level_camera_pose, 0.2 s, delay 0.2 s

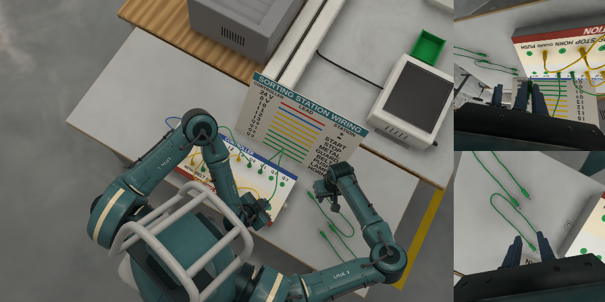R 353 1395 244, 3 98 -20, -99 0 -14, 31. L 135 1336 215, 47 80 37, -60 -1 80, 10. Base. Camera 1511, 1 96 28, 100 -1 0
R588849311503598480401500486031 L534834304547580537440499580010 B500500500

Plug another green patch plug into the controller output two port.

R590848310495597475401499515031 L538843303551576540438500578000
